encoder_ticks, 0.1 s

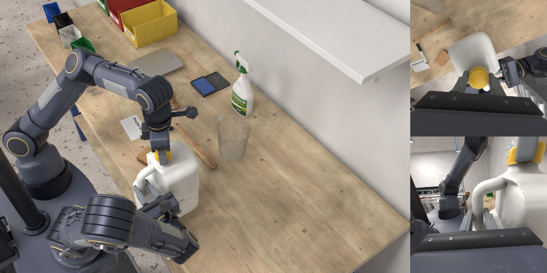R joints 52 19 13 127 44 91 27, 279 -176 237, 0 100 0, 100 0 3, 25. L joints -37 55 52 54 -45 106 -132, 357 -180 342, 0 1 -100, -47 -88 0, 46. Torso joints 593. Camera 70 -844 1218, 36 56 -75, 83 -55 -1
2645,2267,2200,3492,2550,3079,2350,25,1631,2674,2645,2662,1531,3253,546,46,593

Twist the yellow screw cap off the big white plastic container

2645,2265,2204,3492,2552,3081,2335,0,1630,2671,2640,2666,1535,3248,575,36,593
